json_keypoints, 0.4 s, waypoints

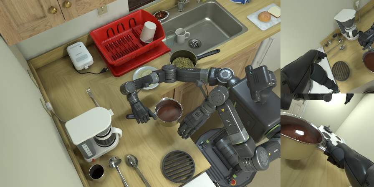R 537 -278 95, -5 34 -94, 7 94 34, 0, tips 54 100 78, 22 35 71, 5 37 71, -11 36 66, -28 39 63. L 435 -41 352, 0 0 -100, -100 0 0, 96, tips 15 12 123, 21 -106 124, 4 -106 125, -13 -107 122, -28 -104 102. Camera 840 324 1485, -22 -48 -85, -86 50 -6
{"right": {"points": [542.9, -318.7, 207.7, 535.8, -286.9, 91.8, 537.2, -268.2, 98.6], "thumb": [54.2, 99.5, 77.7], "index": [21.7, 35.1, 71.1], "middle": [5.1, 37.3, 71.4], "ring": [-11.3, 35.8, 66.0], "little": [-28.0, 39.0, 63.2]}, "left": {"points": [435.0, -41.7, 471.6, 376.8, -41.3, 351.7, 492.8, -41.2, 351.5], "thumb": [15.0, 12.0, 123.1], "index": [21.1, -105.6, 124.2], "middle": [4.0, -106.2, 125.3], "ring": [-12.6, -106.9, 121.5], "little": [-28.1, -104.4, 102.2]}}

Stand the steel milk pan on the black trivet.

{"right": {"points": [545.9, -319.6, 219.3, 535.4, -287.1, 103.8, 537.0, -268.4, 110.7], "thumb": [54.3, 99.4, 77.7], "index": [21.7, 35.9, 67.0], "middle": [5.1, 38.7, 65.9], "ring": [-11.4, 37.1, 62.1], "little": [-28.0, 39.2, 62.5]}, "left": {"points": [434.4, -42.0, 481.0, 376.2, -41.6, 361.1, 492.2, -41.6, 360.9]}}
